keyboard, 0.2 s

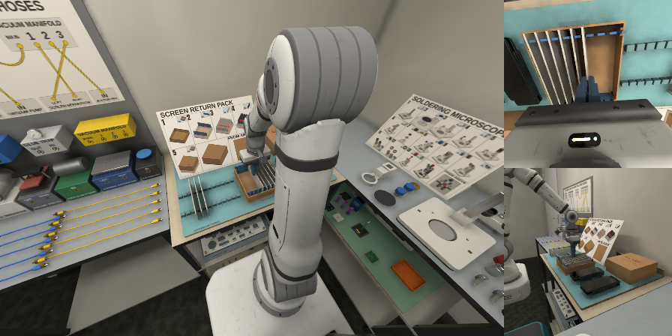R 12 529 482, 0 100 0, -92 0 -39, 2. Base. Head -23 46. Camera 612, 0 72 69, 100 0 0

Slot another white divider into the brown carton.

> f9 x2
